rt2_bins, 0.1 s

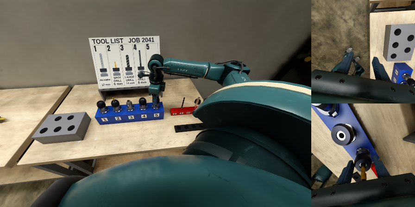R 413 -326 940, 0 0 -100, 60 -80 0, 49. L 493 266 1052, 0 0 -100, 64 -77 0, 50. Base. Head -40 46. Camera 91 -52 1342, 53 -45 -72, -64 -76 0

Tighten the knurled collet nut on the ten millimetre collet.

0 128 128 128 128 128 167 141 128 128 128 128 128 128 139 128 128 128 128 128
